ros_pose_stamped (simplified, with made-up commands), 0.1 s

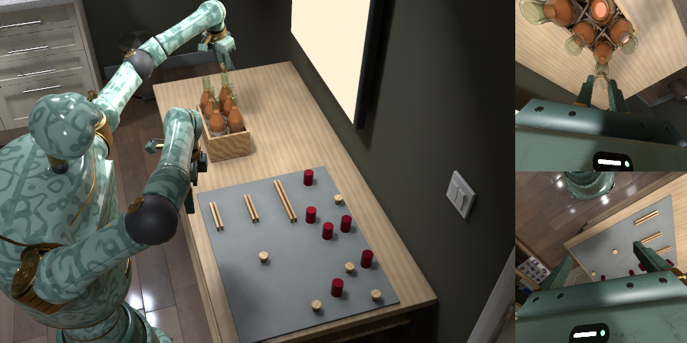R 346 45 1180, 0 0 -100, 0 100 0, 110. L 407 726 1108, 12 12 -98, -71 71 0, 26. Base. Camera 499 -908 2161, 1 72 -69, 100 -2 -1
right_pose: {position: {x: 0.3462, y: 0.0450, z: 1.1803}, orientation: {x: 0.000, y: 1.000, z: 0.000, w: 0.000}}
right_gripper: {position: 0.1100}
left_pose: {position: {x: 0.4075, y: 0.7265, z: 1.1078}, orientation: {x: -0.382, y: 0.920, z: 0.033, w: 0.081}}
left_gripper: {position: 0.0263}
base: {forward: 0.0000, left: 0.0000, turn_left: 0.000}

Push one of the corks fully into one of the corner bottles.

right_pose: {position: {x: 0.3461, y: 0.0450, z: 1.1803}, orientation: {x: 0.000, y: 1.000, z: 0.000, w: 0.000}}
left_pose: {position: {x: 0.4068, y: 0.7258, z: 1.1027}, orientation: {x: -0.382, y: 0.920, z: 0.033, w: 0.081}}
left_gripper: {position: 0.0162}
base: {forward: 0.0001, left: 0.0002, turn_left: 0.000}
